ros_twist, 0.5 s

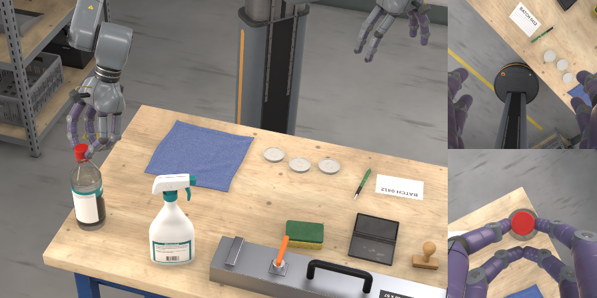R 416 -840 1138, 12 -36 -93, -95 -32 0, 27, tips 22 -22 176, 22 24 176, -22 7 170, -22 -7 170. L 531 -61 1275, 0 0 -100, 0 -100 0, 151, tips 22 88 176, 22 -88 176, -22 -88 176, -22 88 176. Camera 1713 -1195 2252, -67 37 -65, 47 88 2

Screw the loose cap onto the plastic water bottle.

right_twist: {linear: {x: 0.009, y: 0.002, z: -0.001}, angular: {x: 0.01, y: 0.00, z: -0.40}}
right_gripper: {position: 0.012}
right_thumb: {thumb_x: 0.000, thumb_y: 0.002, thumb_z: 0.000}
right_index: {index_x: 0.000, index_y: -0.002, index_z: -0.002}
right_middle: {middle_x: 0.000, middle_y: -0.002, middle_z: 0.000}
right_ring: {ring_x: 0.000, ring_y: 0.002, ring_z: -0.002}
left_twist: {linear: {x: 0.000, y: 0.000, z: 0.000}, angular: {x: 0.00, y: 0.00, z: 0.00}}
left_gripper: {position: 0.151}
left_thumb: {thumb_x: 0.000, thumb_y: 0.000, thumb_z: 0.000}
left_index: {index_x: 0.000, index_y: 0.000, index_z: 0.000}
left_middle: {middle_x: 0.000, middle_y: 0.000, middle_z: 0.000}
left_ring: {ring_x: 0.000, ring_y: 0.000, ring_z: 0.000}
